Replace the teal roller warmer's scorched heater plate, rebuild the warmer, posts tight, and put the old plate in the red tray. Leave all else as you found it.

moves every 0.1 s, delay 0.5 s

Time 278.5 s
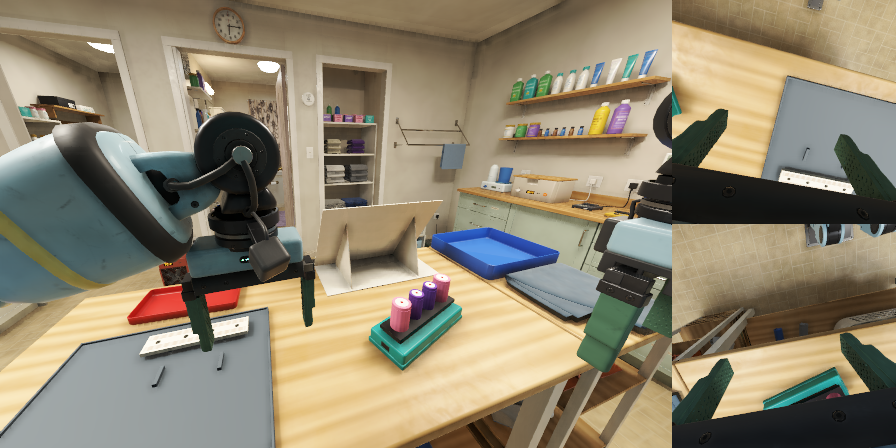C519 R574551293500600499405500469110e635519252 L476561307499600500405499468110e416535268 E481519

hold
B503499495
B511495483
B522489467
B533483452
B540479440
B544476433
B546475430
B545476432
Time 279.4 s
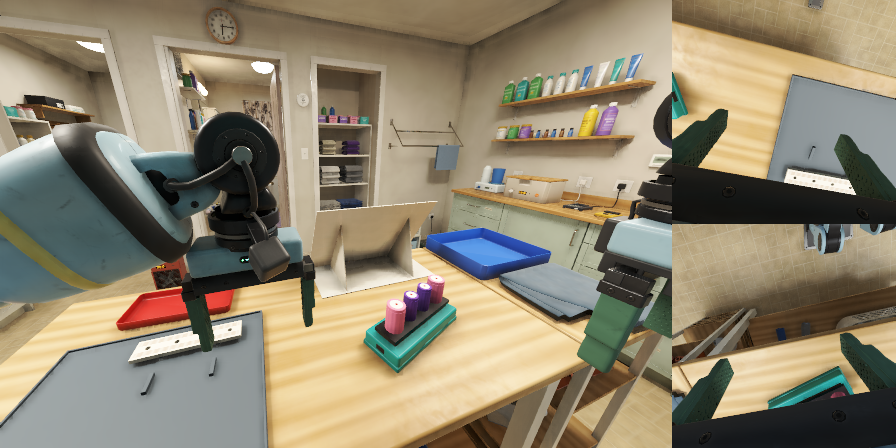C519 R574551293500600500405500469110e635519253 L476560308499600500405500468110e416535266 E481519

B540479438
B533482449
B524487462
B514493479
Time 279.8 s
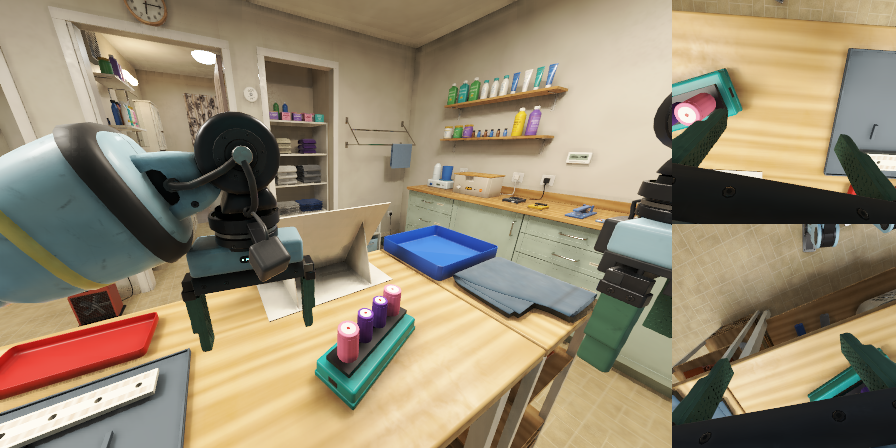C519 R574551293500600500405500469110e634519252 L476561307499600500405499468110e414535262 E481519

hold
hold
hold
hold
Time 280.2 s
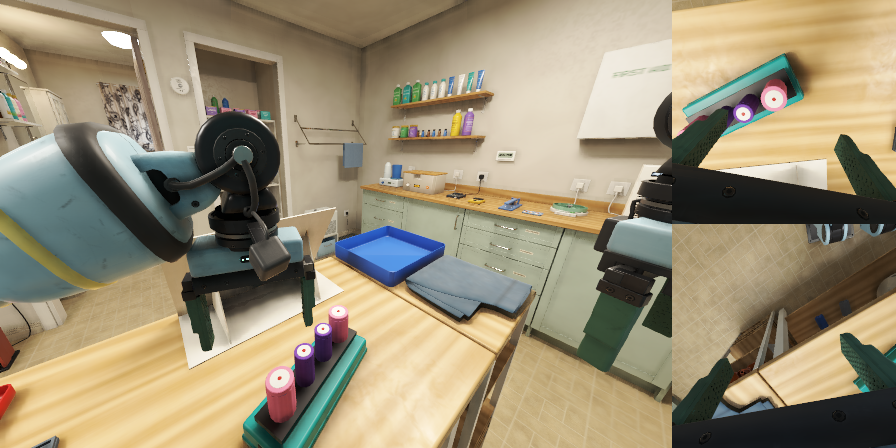C519 R574551293500600499405499469110e634519252 L476561307499600499405499468110e415535264 E481519

hold
hold
hold
hold
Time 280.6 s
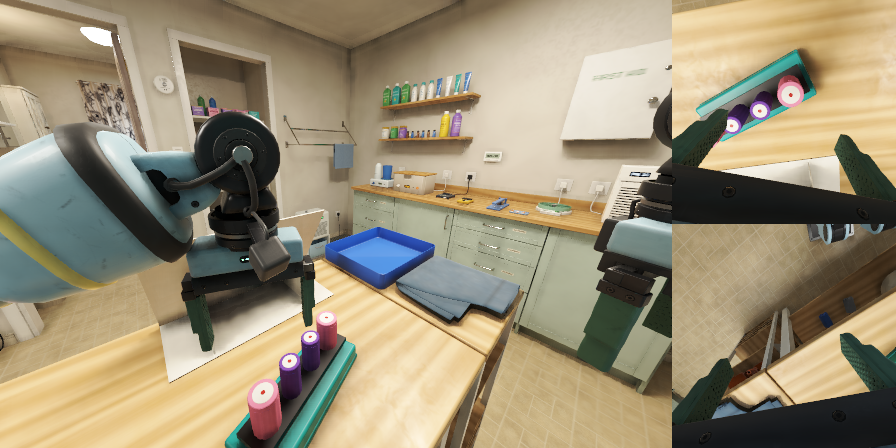C519 R574551293500600500405500469110e636519252 L476561307499600500405499468110e417535268 E481519

hold
E501501
E510517
E527545
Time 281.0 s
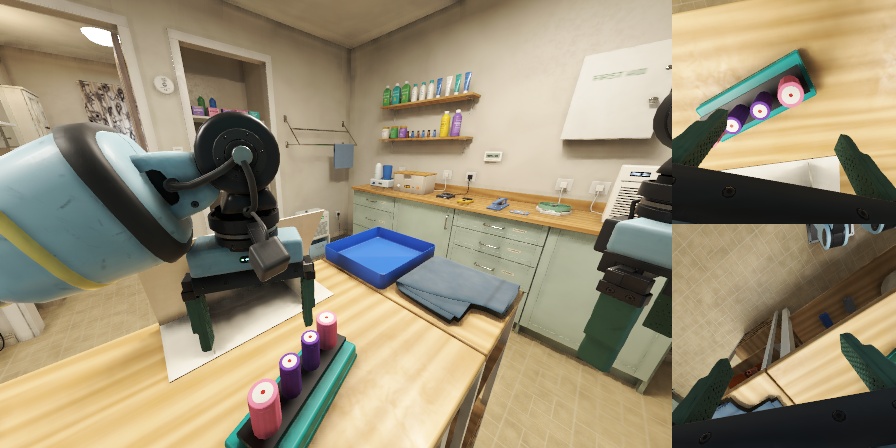C519 R574551293500600499405500469110e636519252 L476561307499600500405499468110e416535268 E481519

E546578
E559600
E560603
E549584
hold
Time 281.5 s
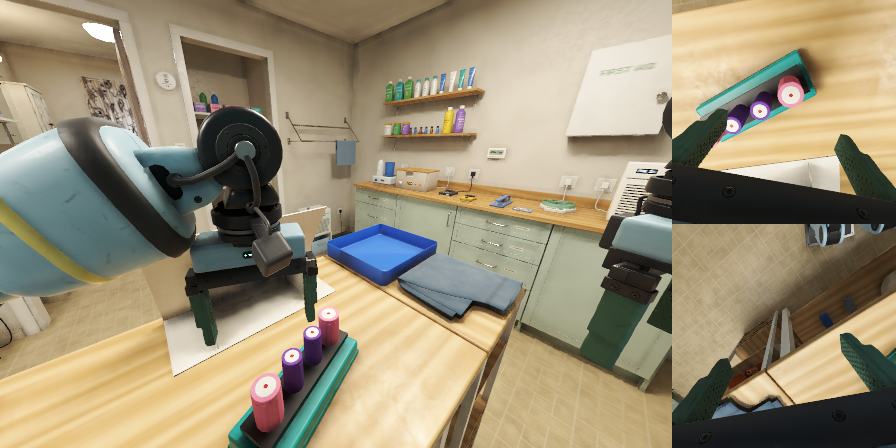C523 R576550290500600499404500472110e636517247 L479559308499600500404499472110e418534271 E483522

hold
hold
hold
hold
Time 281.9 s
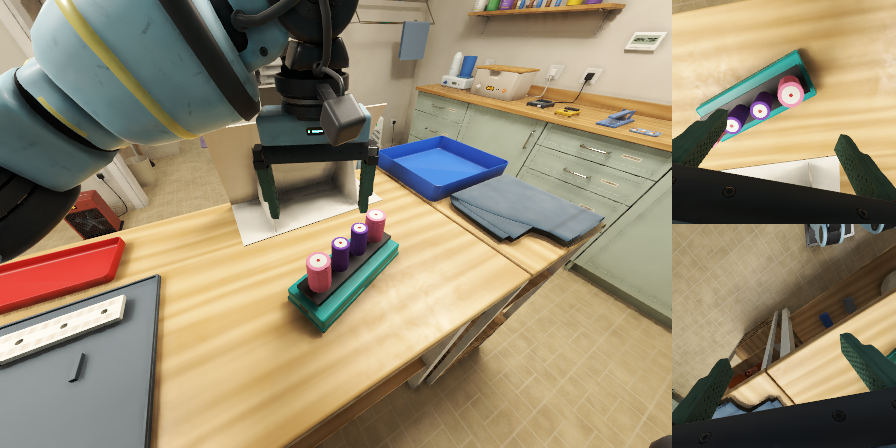C544 R588541273500600500400500494110e637508218 L497551312499600500400499493110e430525288 E496544

hold
hold
L495502495500493500500e491494498
L489504490500485500500e482490496
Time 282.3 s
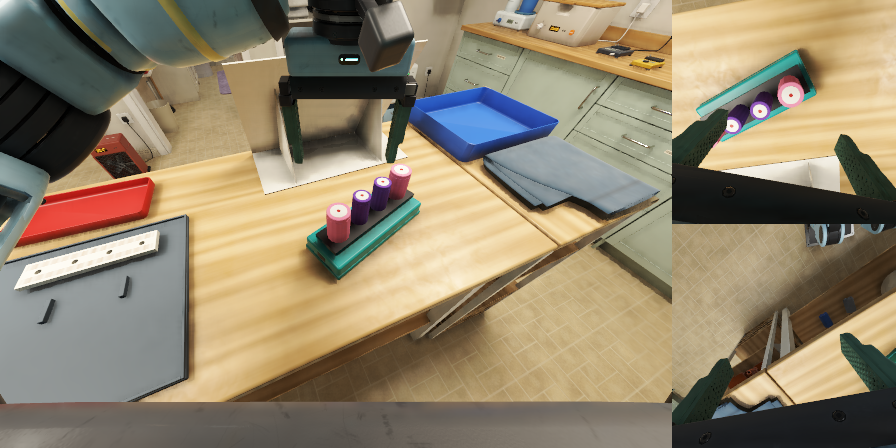C551 R591538267500600500400500501110e636506209 L503548313499600500400499501110e434522295 E500551

L482506485500476500500e471481491
L477508481500469500500e465474486
L474508479500466500500e465479486
L474509479499466500500
L474509478499466500500
L474509478500466500500
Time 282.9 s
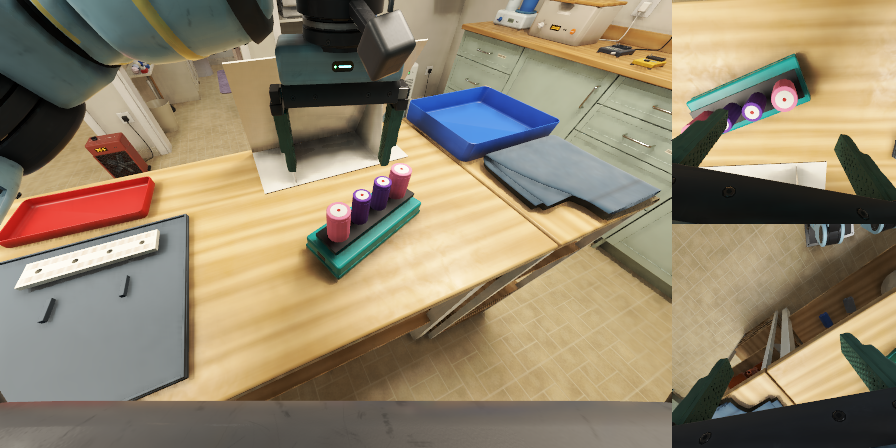C551 R591538267500600500400500501110e636506209 L500549310499600500401499486110e430520294 E500551

L475508478500466500500
L476508478500466500500
L475509478499466500500
L475509479499465500500
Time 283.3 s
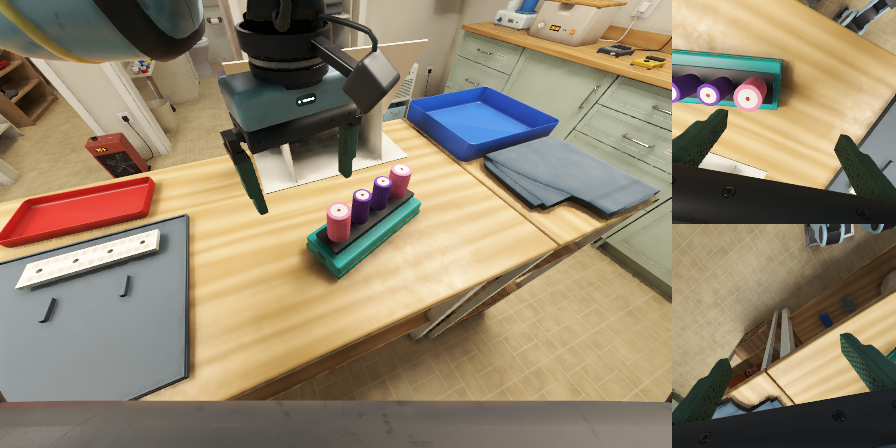C551 R591538267500600500400500501110e636506209 L489553301499600500420499440110e416513289 E500551

L475510479500465500500
L475510479500466500500
L475510479500466500500
L475509479500466500500e474498478
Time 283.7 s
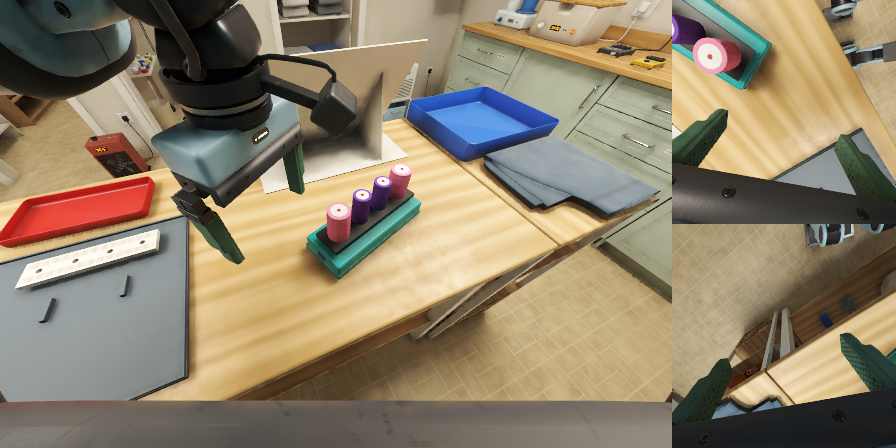C551 R591538267500600500400500501110e636506209 L476557290500600499465499406110e401512282 E500551

L474509478499466500500e474505480
L475508479499467500500e475512483
L479508483500473500500
L485506488500481500500
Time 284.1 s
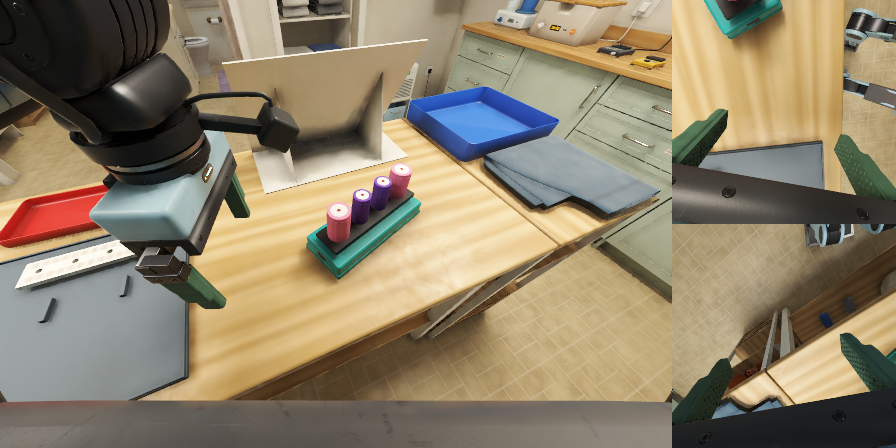C551 R591538267500600500400500501110e636506209 L467561282500600500509500400110e392512277 E500551

L493502494500490501500
L498500498499496501500
L500500500
hold
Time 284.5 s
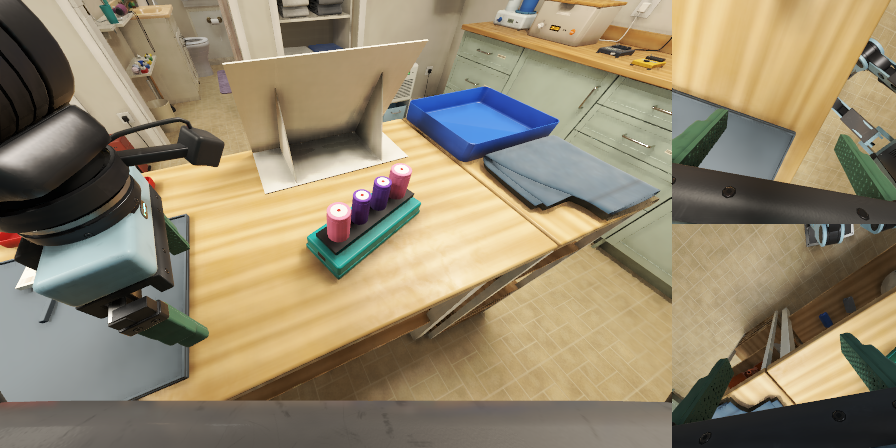C551 R591538267500600500400500501110e636506209 L455565273501600500558499419110e379515267 E500551

hold
hold
R501500502501499501500
R502501504502498503500
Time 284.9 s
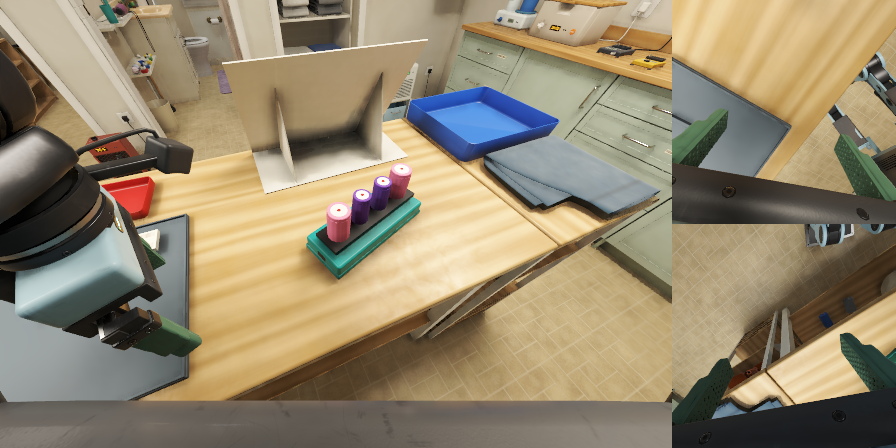C551 R591538267500600500400500501110e636506209 L453566271500600499566499425110e377515265 E500551

R503501505503497505500e505511498
R504501507503497506500e505511496
R505501509504495507500e506514497
R505502511506494509500e508519498
R505503513507493510500e509523500
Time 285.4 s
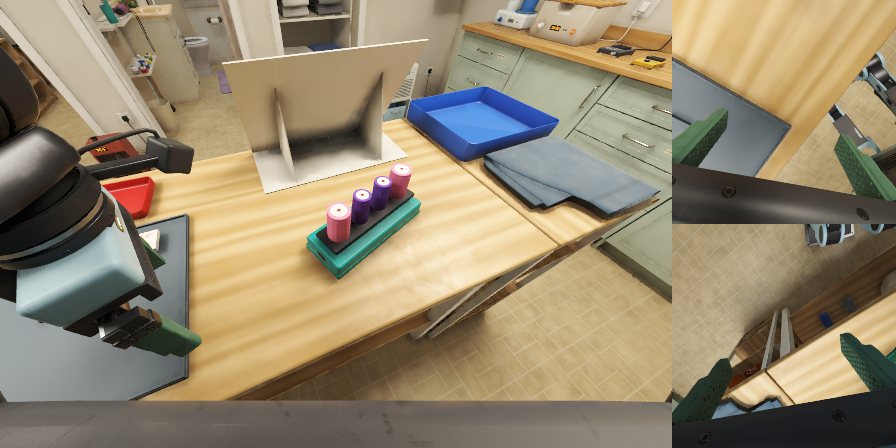C551 R592538267499600500400499501110e637506209 L453566271500600499566499425110e377515265 E500551

R505504515508492510500e509526502
R504504518509490510500e508527505
R503504521510489511500e508530507
R501505524511488511500e507531511
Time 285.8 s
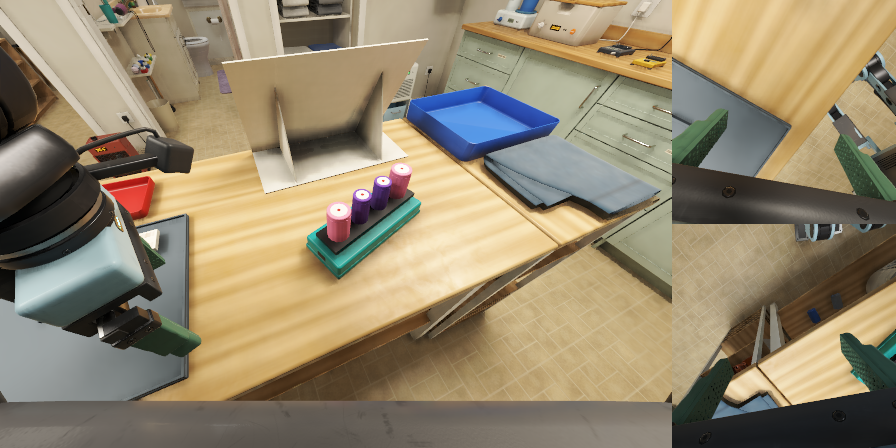C551 R594539271489599506401489494110e640514207 L453566271500600499566499425110e377515265 E500551

R498505527513486511500e506533514
R495504530514485510500e504533520
R491504532514484509500e502533524
R487504535515483509500e499529529 Le500498499
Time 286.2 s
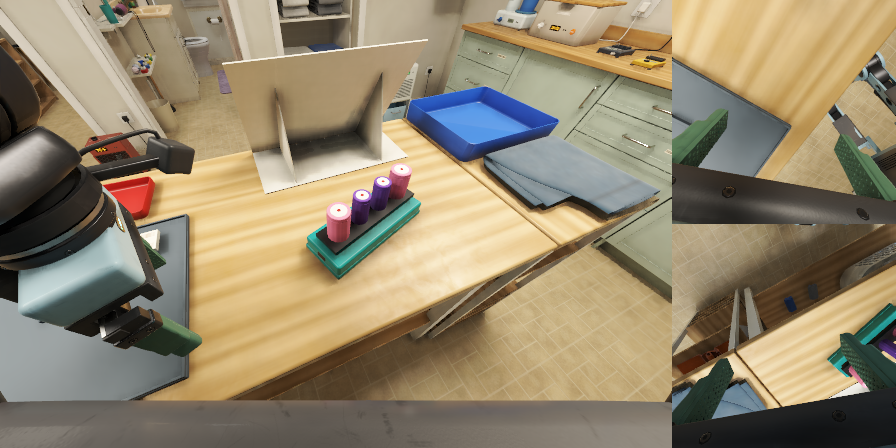C551 R595540277474596514405477481110e643522209 L453566271500600499566499425110e377515265 E500551

R482503537516482508500e496526534
R475501538517480506500e493523539
R469502538516479504500e490517541
R465504536515479501500e487512542
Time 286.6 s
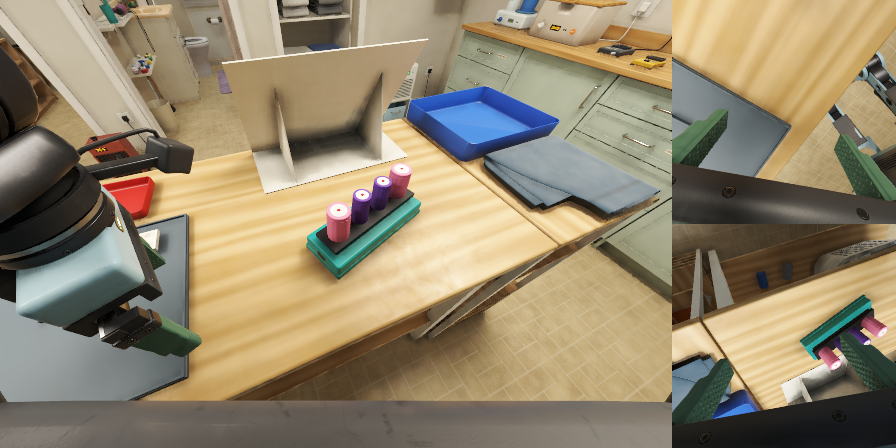C551 R595542288455586524415468457110e645536215 L453566271500600499566499425110e377515265 E500551

R461505534514478499500e483507545
R457507530512477497500e479502547
R456509525510477494500e477496545
R456511520509477492500e476491541
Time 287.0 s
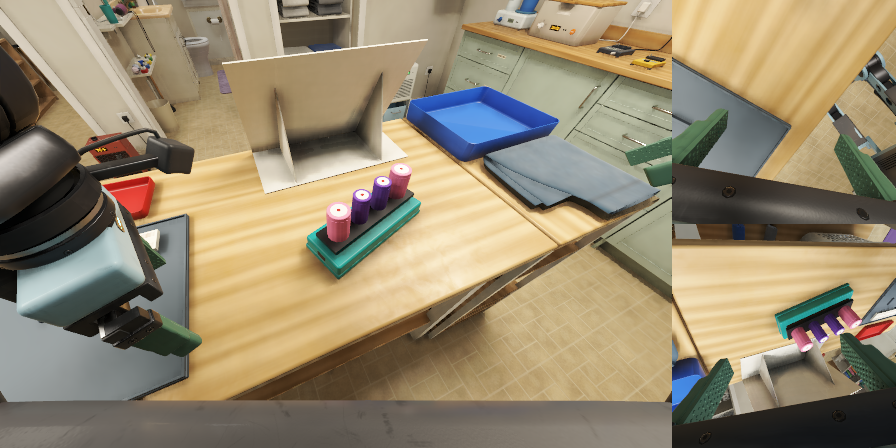C551 R588544303439574528435472429110e644548230 L453566271500600499566499425110e377515265 E500551

R457512516508477490500e474486539
R459513513507478489500e473483535
R461513510506478487500e470480534
R465511508506479486500e469477531
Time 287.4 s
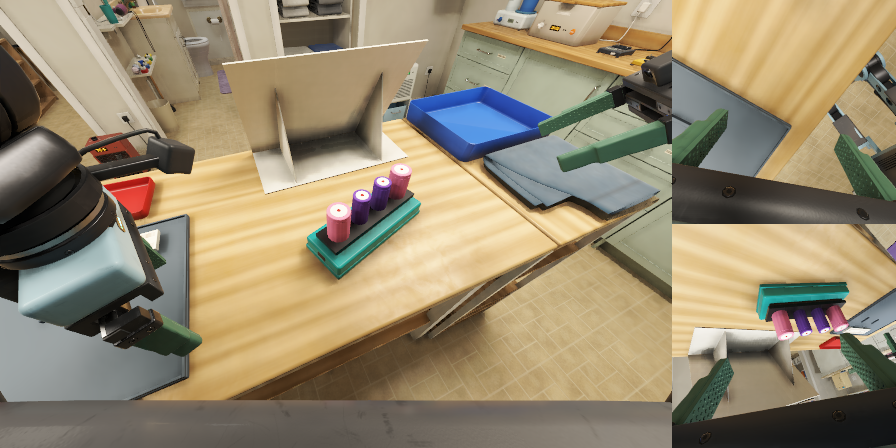C551 R572546318431570520462489408110e636551250 L453566271500600499566499425110e377515265 E500551

R470511507506480486500e469475527
R474508507506481486500e471473521
R479507506506483485500e471473517
R483506506506485485500e472473514
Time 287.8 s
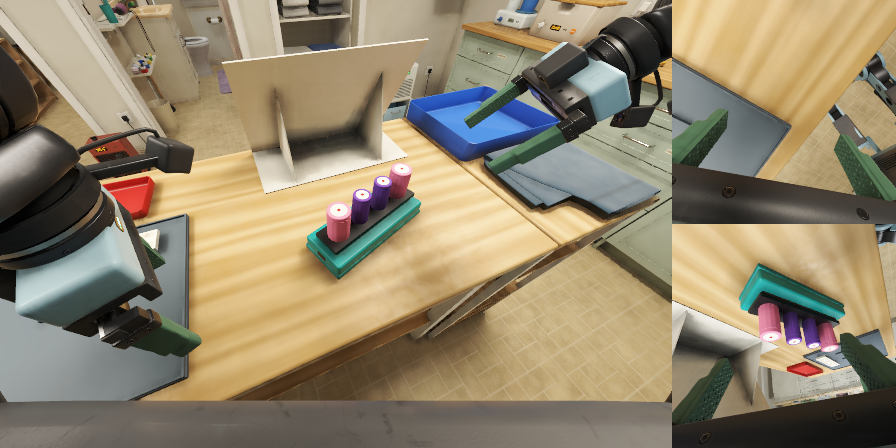C551 R554551326438578505496503400110e625546267 L453566271500600499566499425110e377515265 E500551

R486504506506486485500e473474511
R490502506505487486500e474476509
R493500505504488487500e477478506
R496500505504490488500e479479504
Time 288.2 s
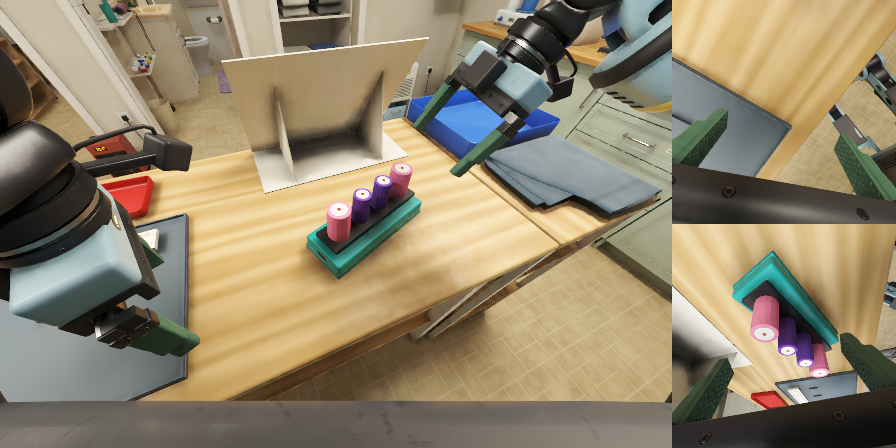C551 R539556330458591495531509405110e609532280 L453565271500600499566499425110e377515265 E500551

R497499505504492489500e482482502
R498498504503494491500e485485501
R499497504503495492500e487488501
R500498504502496494500e490490500
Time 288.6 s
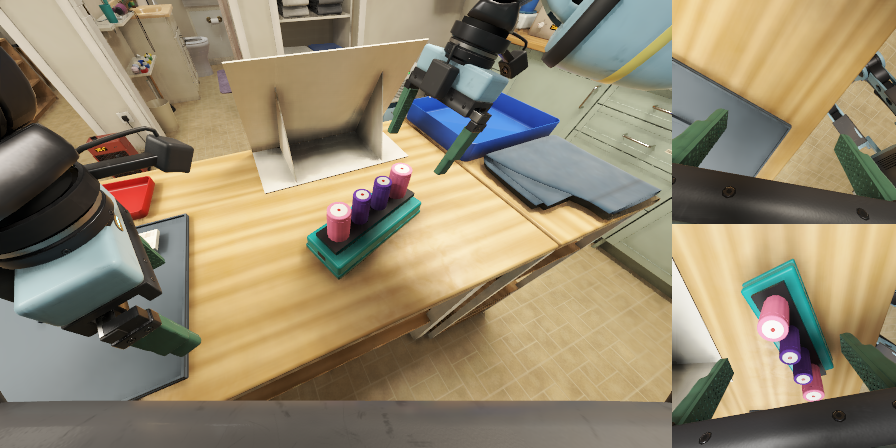C551 R534557333477597495550508414110e601524284 L453566271500600499566499425110e377515265 E500551

R500499502501497496500
R500499501
hold
R500499500500500499500
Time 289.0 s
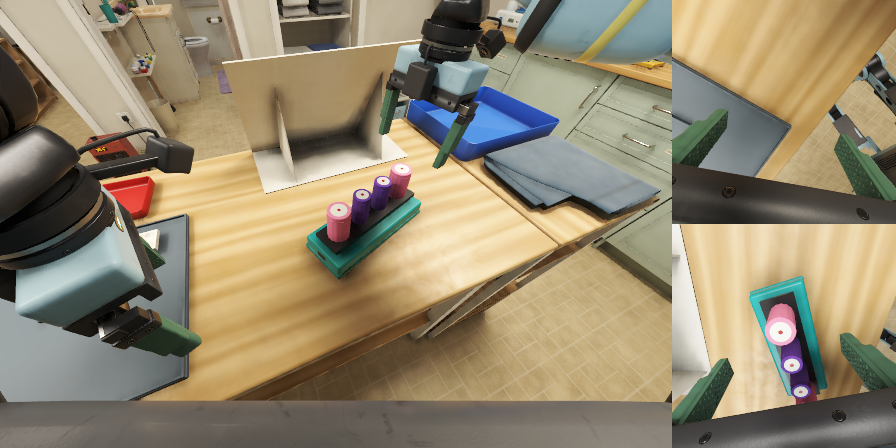C551 R532557335494600498561502421110e593516285 L453566271500600499566499425110e377515265 E500551

R500500500
hold
R500501500500500501485
R500507499
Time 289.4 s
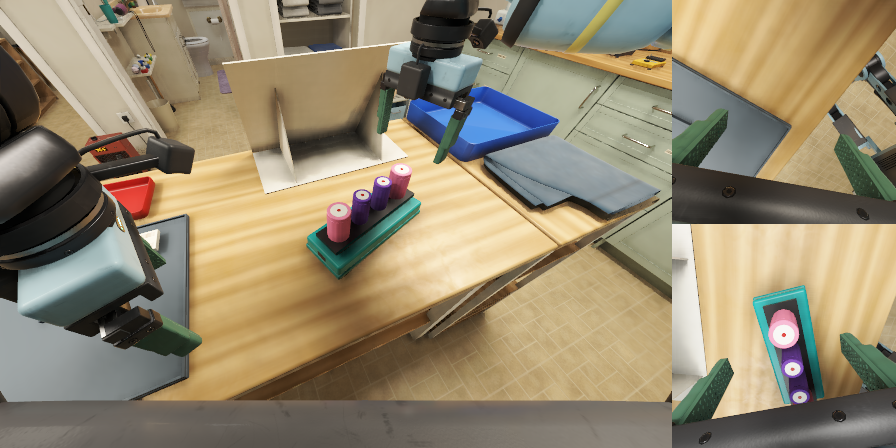C551 R532556336500600500565500424110e589514286 L453566271500600499566499425110e377515265 E500551

R500514499500499500472
R500521500
R500525501501500500479
R501526501e506510501
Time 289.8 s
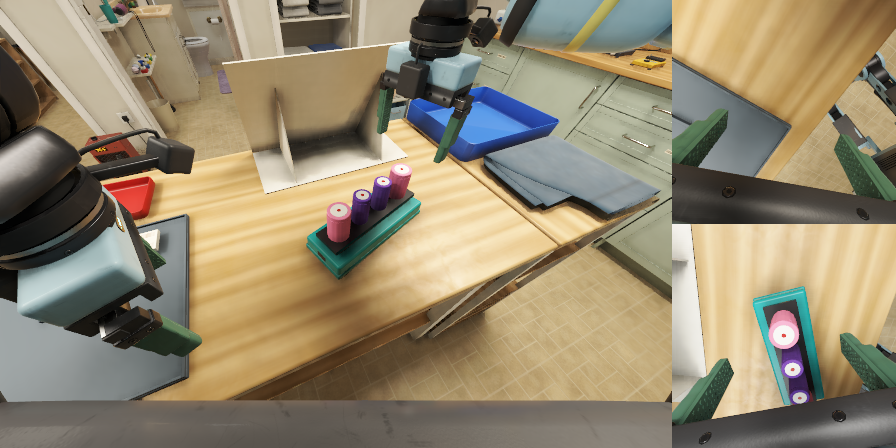C551 R532556336501600500565499424108e589514286 L453566271500600499566499425110e377515265 E500551

R501526500e504508501
R500525500500499500500
R500525500
R500523500
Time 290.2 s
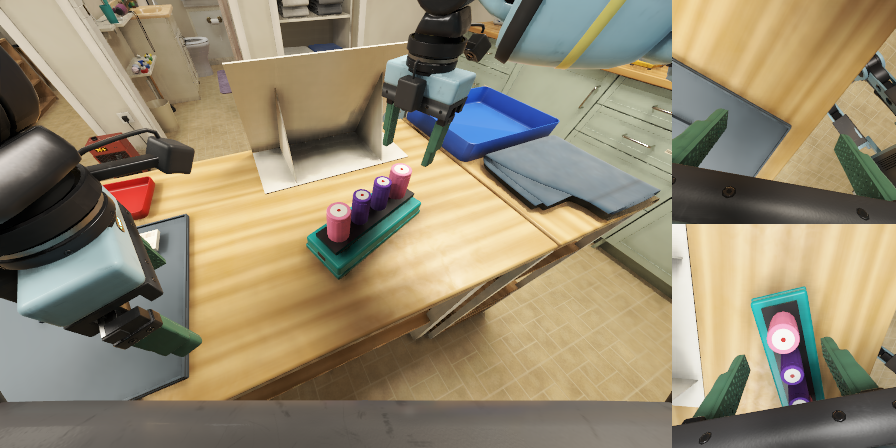C551 R532562336501600500566499425072e590516286 L453566271500600499566499425110e377515265 E500551

R500518499
R500510499
hold
hold
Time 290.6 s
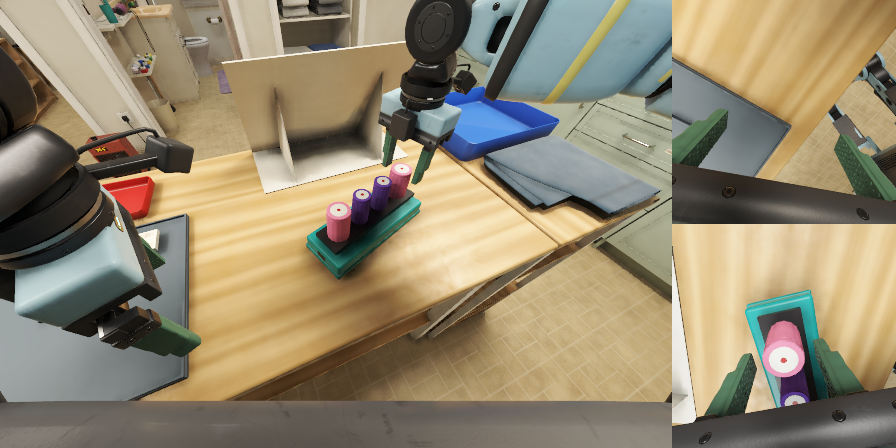C551 R532572336501600501566500425060e592520287 L453566271500600499566499425110e377515265 E500551

R500500500500500500475
hold
hold
hold
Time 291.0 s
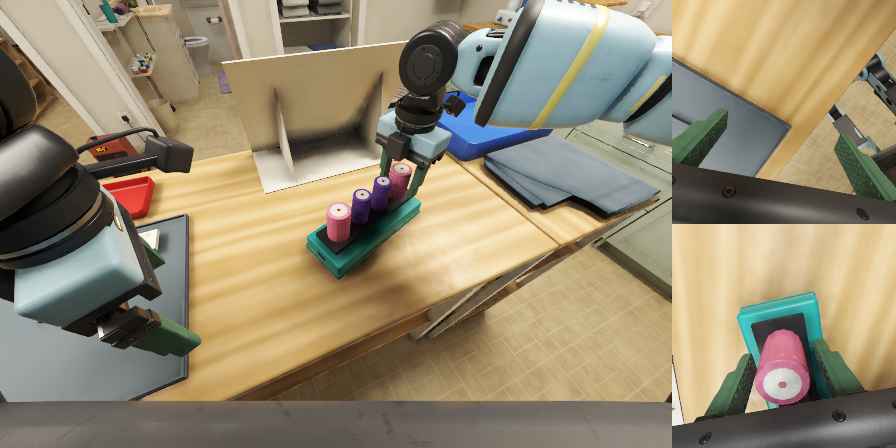C551 R532580335501600501566500425060e593524288 L453566271500600499566499425110e377515265 E500551

R500499500
R500493501
R500485501500500500494
R499476500e497488498
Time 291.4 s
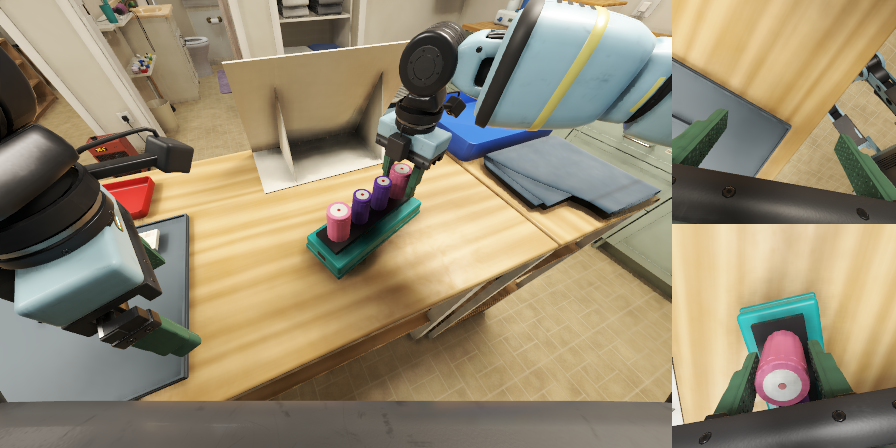C551 R532580336500600501566500425040e593525288 L453566271500600499566499425110e377515265 E500551

R499470499e496484497
R499473499e497487497
R499481500e497491498
R499491501
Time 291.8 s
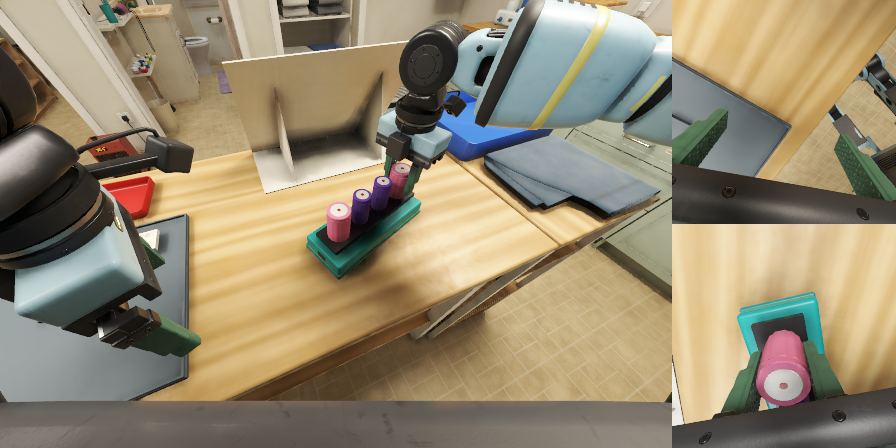C551 R532578336501600501566500425040e593523287 L453566271500600499566499425110e377515265 E500551

R500497500
hold
hold
R508500501
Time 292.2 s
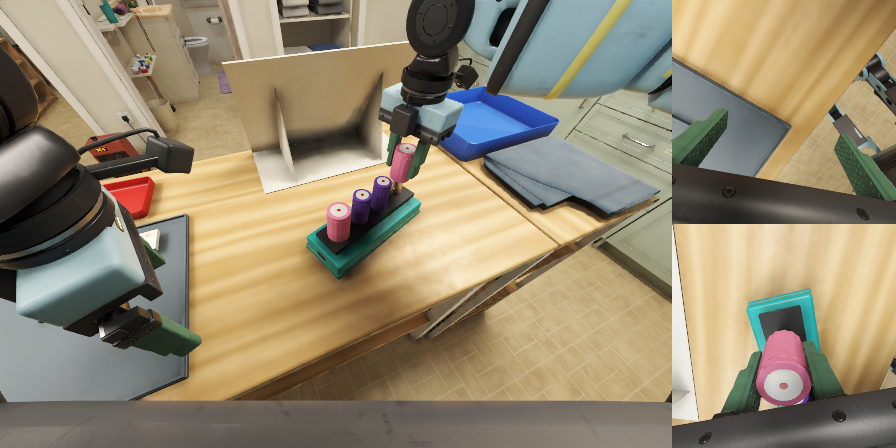C551 R532568336500600501566500425040e592519287 L453566271500600499566499425110e377515265 E500551

R519500503
R534501506
R547501508e527502488
R553500509500501500500
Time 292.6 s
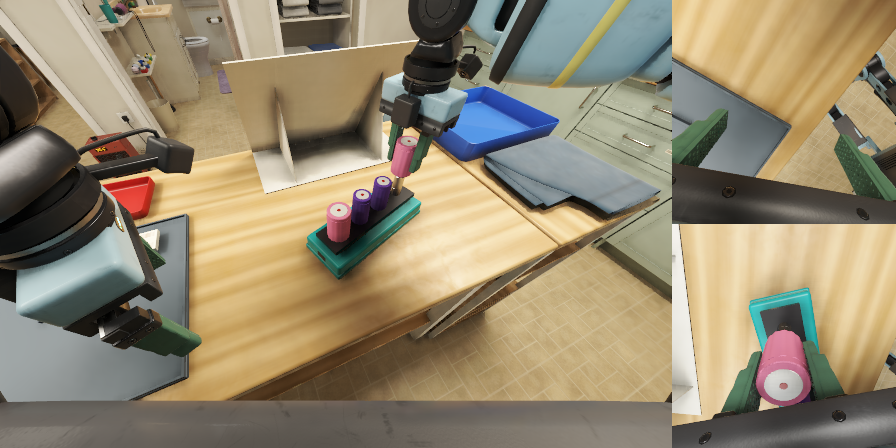C551 R532566336501600501566500425040e591518286 L453566271500600499566499425110e377515265 E500551

R554499509
R554501509
R552504509e522506487
R544514507e518506489
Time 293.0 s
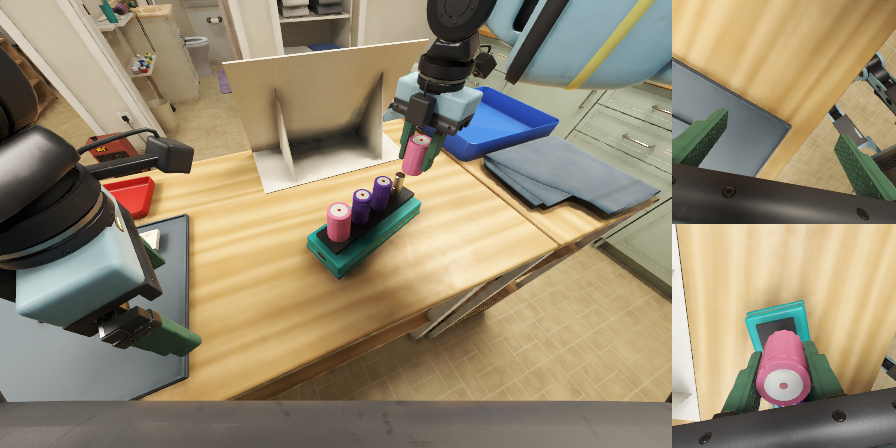C551 R540566337501600501566500425040e596519285 L453566271500600499566499425110e377515265 E500551

R535526506
R526539505
R518547505
R512546503
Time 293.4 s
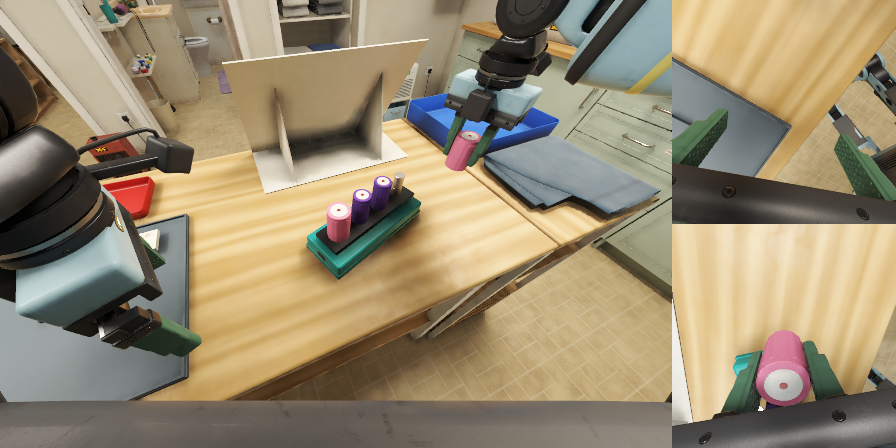C551 R563566340500600501565500424040e608521278 L453566271500600499566499425110e377515265 E500551

R509538501
R505526500e504509499
R502515500e501503500
R501506500
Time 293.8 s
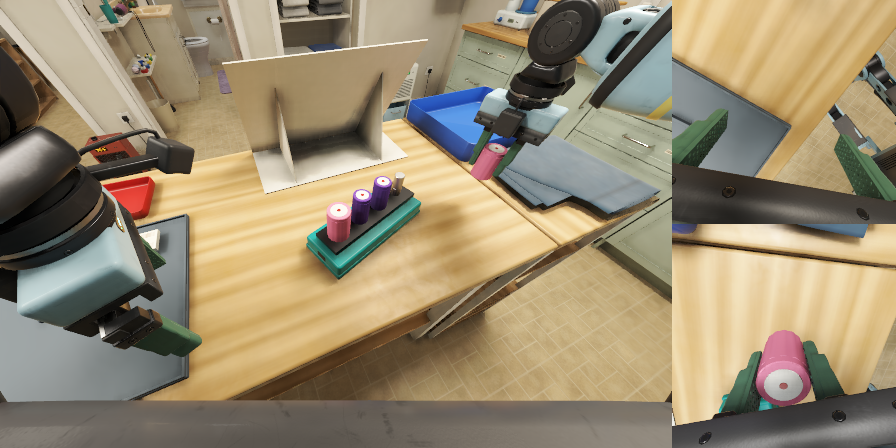C551 R579577343500600500565500424040e615527275 L453566271500600499566499425110e377515265 E500551

hold
hold
R500500500500501500517
hold
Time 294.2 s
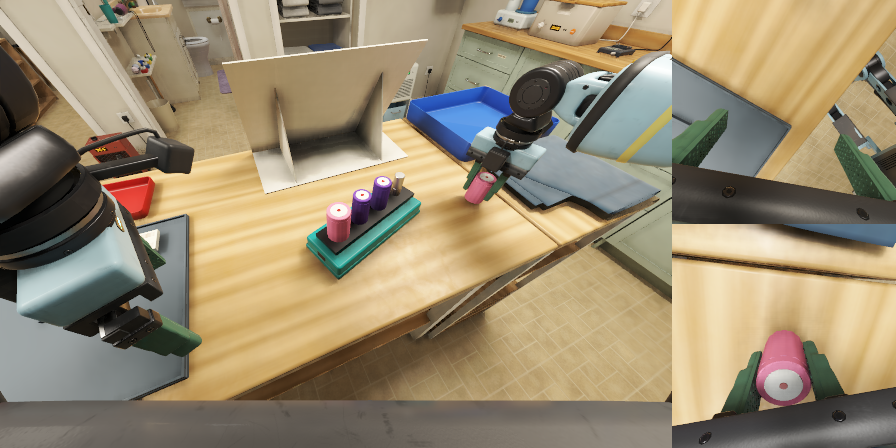C551 R583593344500600500565500424040e617534275 L453566271500600499566499425110e377515265 E500551

R500500500500500500500
hold
R500498500
R500491500
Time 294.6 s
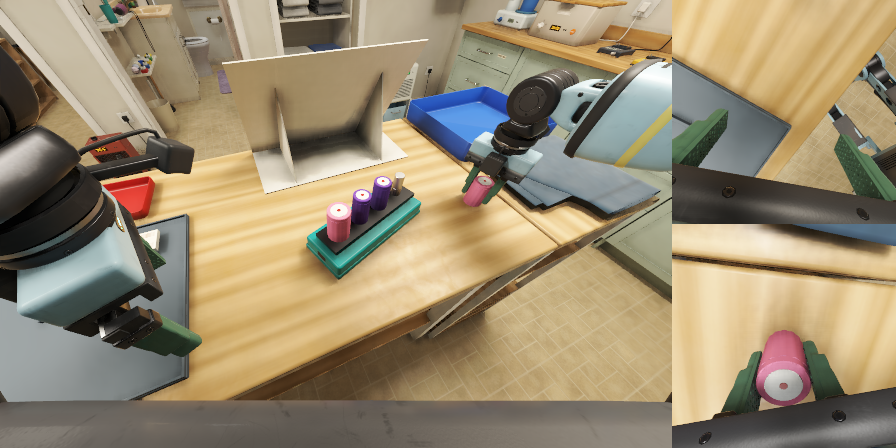C551 R583595344501600501565500424040e617534274 L453566271500600499566499425110e377515265 E500551

R500481500
R499468500
R497457499500500500503
R491451497e494478500
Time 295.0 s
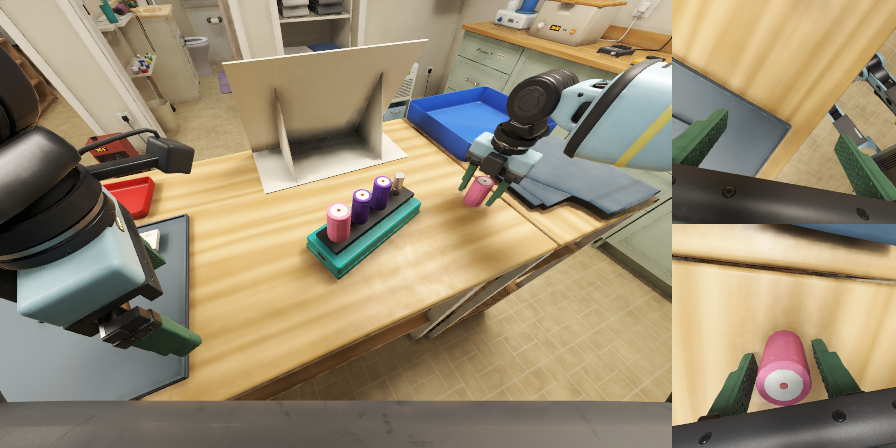C551 R583595344501600501565500424057e617534275 L453566271500600499566499425110e377515265 E500551

R485452495500500500495e491477502
R477460493e489479503
R469471491
R459485487
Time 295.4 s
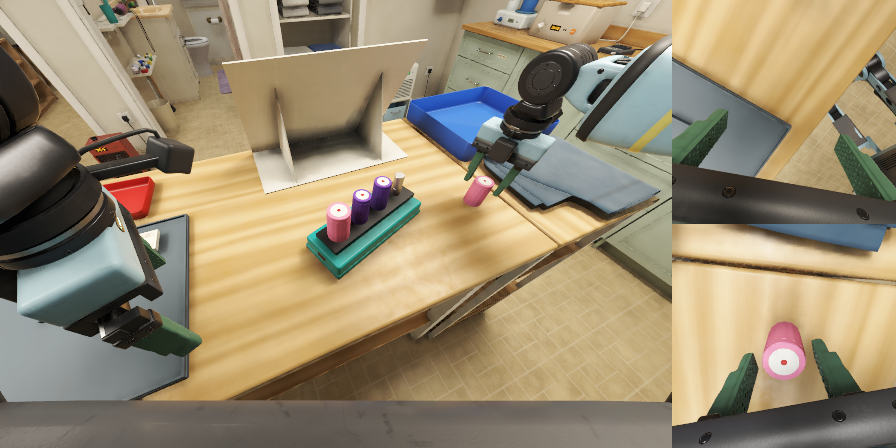C551 R583582344500600501565501424060e617530274 L453566271500600499566499425110e377515265 E500551

R451495485499499500500
R448500485e481494511
R446500485e478491511
R446499485e476491511
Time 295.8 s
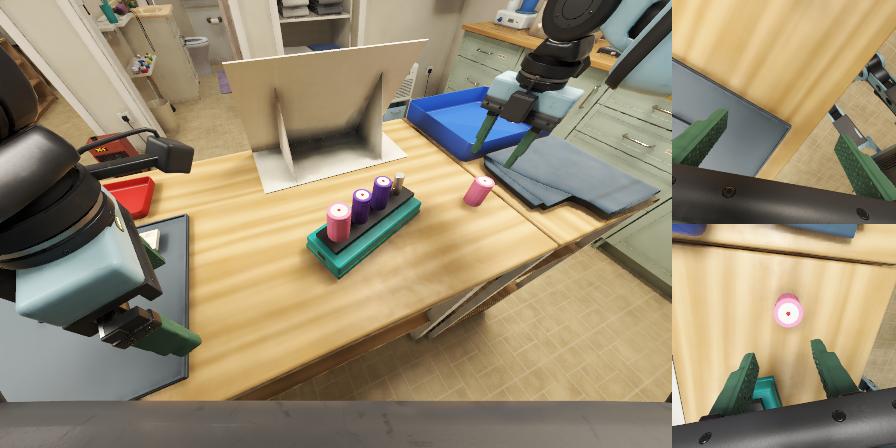C551 R573565341500600501565501424055e613521275 L453566271500600499566499425110e377515265 E500551

R446499485e473493512
R447500486e470495513
R450500487e469495512
R462501489e476496508
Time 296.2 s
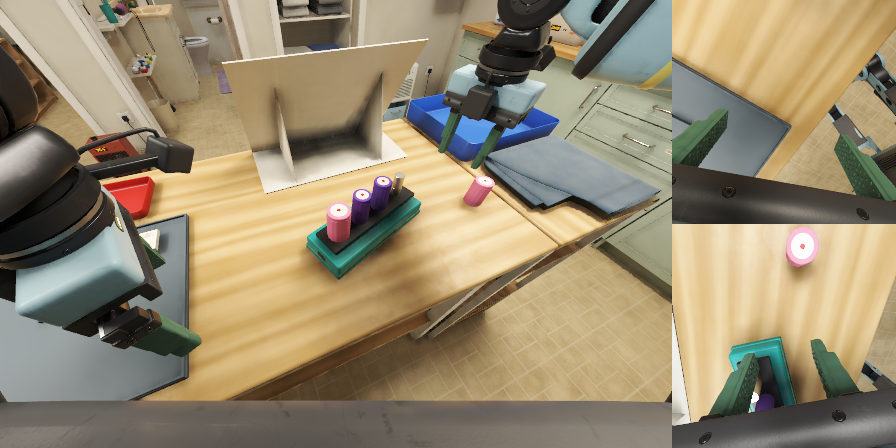C551 R554564335501600500566500425055e607519278 L453566271500600499566499425110e377515265 E500551

R475500492
R488500497
hold
hold
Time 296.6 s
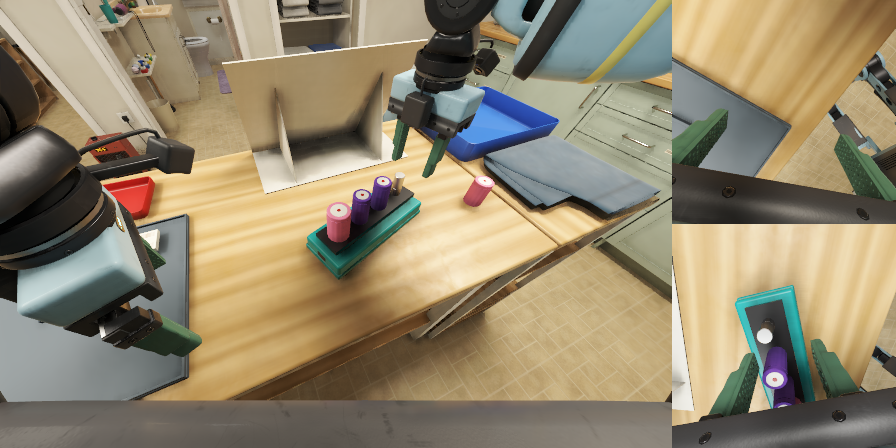C551 R531563329501600500566500425055e595516284 L453566271500600499566499425110e377515265 E500551

hold
R500508500500500500503
R500517500
R500523501500500500495
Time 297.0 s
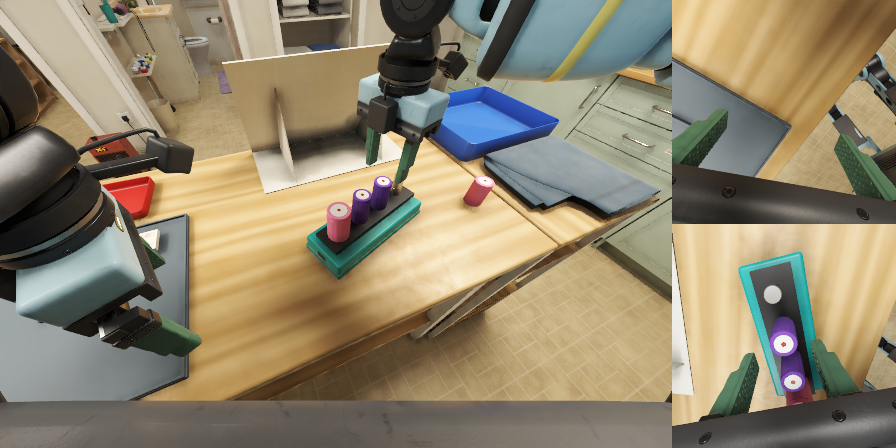C551 R522563327501600500566500425055e587515287 L453566271500600499566499425110e377515265 E500551

R501523501
R500523500
R500522500e501507502
R500519500
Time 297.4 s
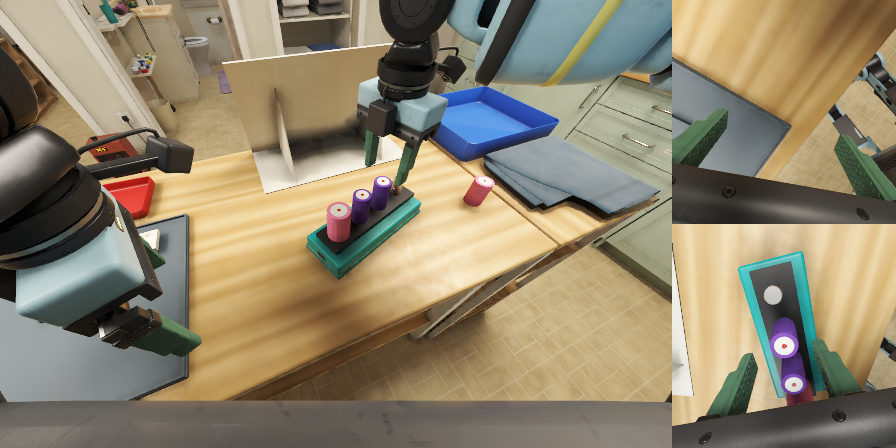C551 R522566327501600500566500425058e588515287 L453566271500600499566499425110e377515265 E500551

R500513500
R500507500
hold
hold
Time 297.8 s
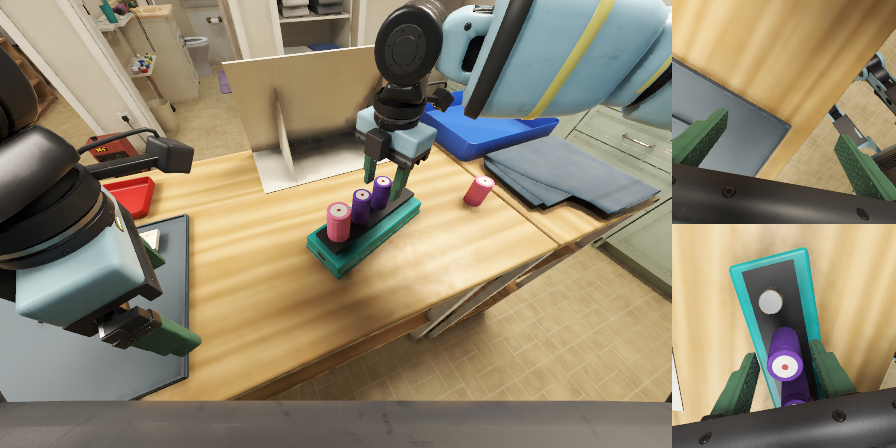C551 R522575327501600500566500425053e588520288 L453566271500600499566499425110e377515265 E500551

R500500500500500500474
hold
hold
hold
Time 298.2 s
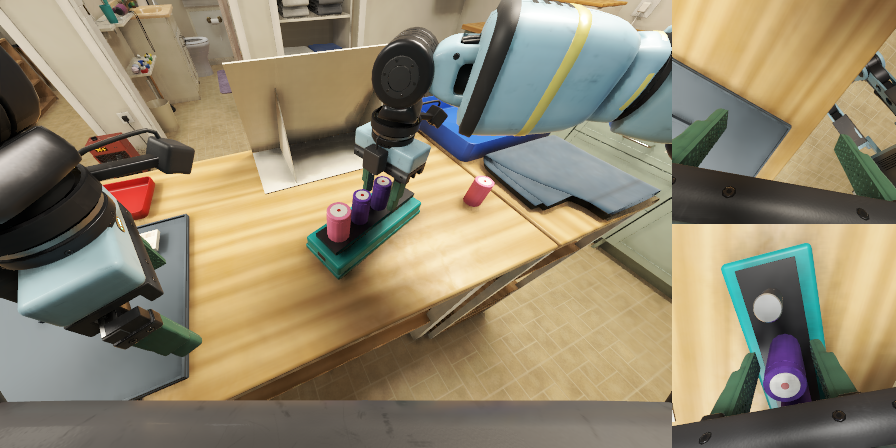C551 R522580327501600500566500425053e589523289 L453566271500600499566499425110e377515265 E500551

R500499500
R500493500500500500494
R500486500
R500477500
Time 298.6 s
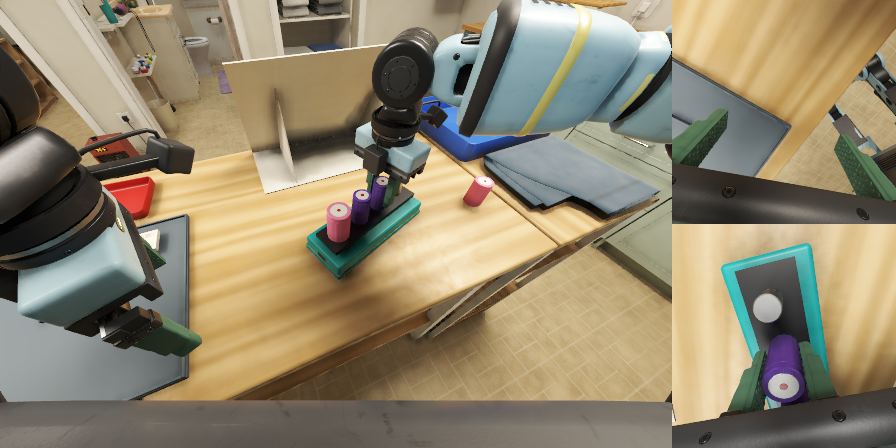C551 R522580327501600500566500425032e589523289 L453566271500600499566499425110e377515265 E500551

R500471500
R500473499
R500481499e498490497
R500491500e499492497
R501497500
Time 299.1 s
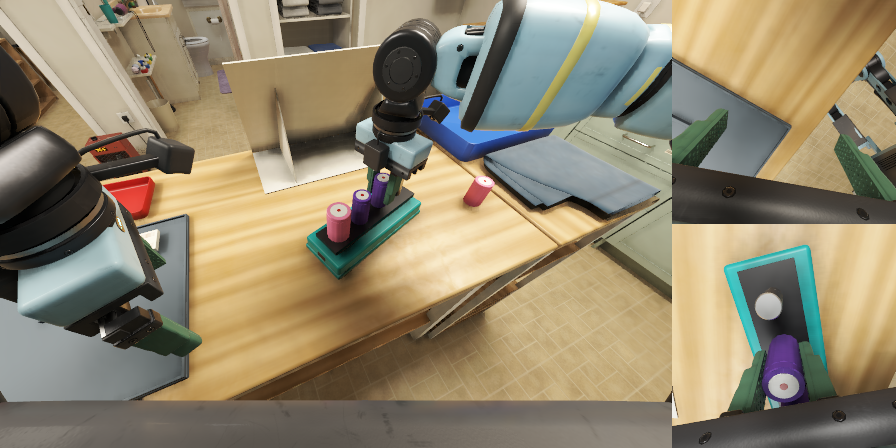C551 R522577327500600500566500425032e589520288 L453566271500600499566499425110e377515265 E500551

hold
R500500500
R501500500
R506501501
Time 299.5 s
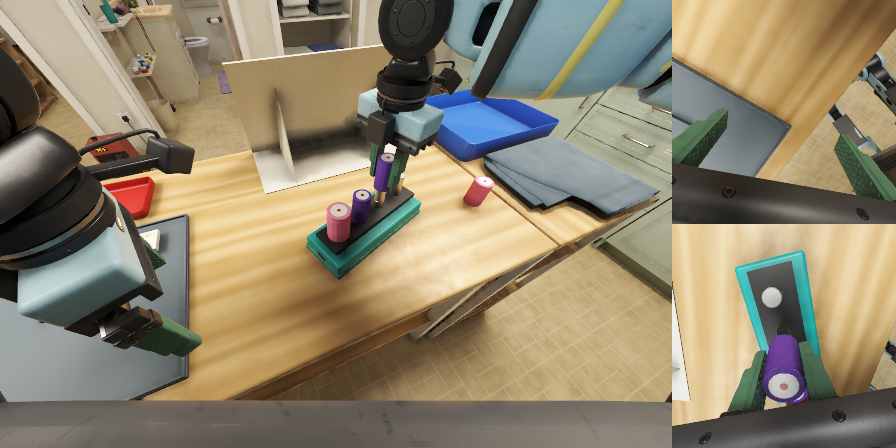C551 R522567327500600501566500425032e588517287 L453566271500600499566499425110e377515265 E500551

R515500503
R529499505
R541499508
R547500509e531504487
